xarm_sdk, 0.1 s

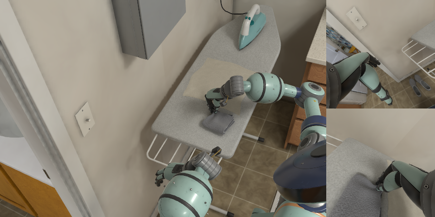R 488 -417 916, -3 1 -100, 95 -31 -3, 0, tips 14 40 126, 22 52 126, 4 52 126, -13 47 122. L 427 52 1061, 0 0 -100, -100 0 0, 96, tips 15 12 123, 21 -106 124, 4 -106 125, -13 -107 122. Camera 117 577 2097, 36 -57 -74, -89 -45 -8
right.set_servo_cartesian([487.9, -416.6, 915.9, -178.0, 0.2, 72.2])
right.set_gripper_position(0)
right.move_thumb(14.5, 39.8, 125.7)
right.move_index(22.4, 52.5, 126.3)
right.move_middle(3.5, 51.7, 126.3)
right.move_ring(-12.6, 47.1, 121.7)
left.set_servo_cartesian([426.6, 52.4, 1060.9, 180.0, 0.1, -90.0])
left.set_gripper_position(850)
left.move_thumb(15.0, 12.0, 123.1)
left.move_index(21.1, -105.6, 124.2)
left.move_middle(4.0, -106.2, 125.3)
left.move_ring(-12.6, -106.9, 121.5)

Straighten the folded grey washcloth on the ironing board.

right.set_servo_cartesian([487.4, -416.5, 916.7, -177.4, 0.2, 72.0])
right.move_thumb(19.5, 76.7, 107.9)
right.move_index(18.7, 30.9, 116.4)
right.move_middle(4.7, 41.1, 120.7)
right.move_ring(-12.6, 47.5, 121.7)
left.set_servo_cartesian([426.7, 52.4, 1060.8, 180.0, 0.1, -90.0])
